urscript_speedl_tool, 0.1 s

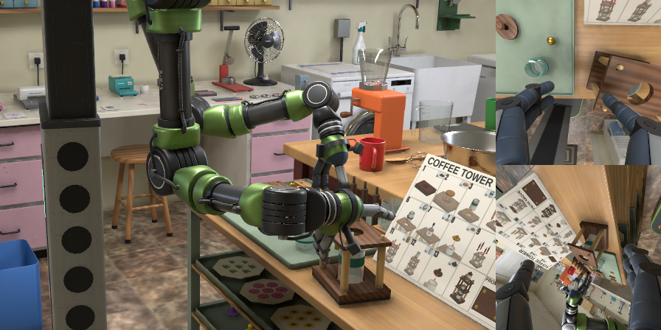R 214 500 1282, 39 62 68, -84 55 -3, 126, tips 0 -75 146, 12 74 147, -12 74 147. L 208 542 1640, -1 100 0, 38 0 -92, 69, tips 0 44 145, 12 -43 147, -12 -43 147. Base. Camera 725, 1 27 96, 100 -2 0

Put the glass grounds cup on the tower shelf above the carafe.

speedl(in_tool([0.000, 0.000, 0.000, 0.00, 0.00, 0.00]), a=5) # right
rq_move(0) # right
set_thumb([0.000, 0.000, 0.000]) # right
set_index([0.000, 0.000, 0.000]) # right
set_middle([0.000, 0.000, 0.000]) # right
speedl(in_tool([0.021, -0.189, 0.091, -0.02, -0.01, -0.23]), a=5) # left
rq_move(113) # left
set_thumb([0.000, 0.000, 0.000]) # left
set_index([0.000, 0.000, 0.000]) # left
set_middle([0.000, 0.000, 0.000]) # left
set_base([0.000, 0.000, 0.00])
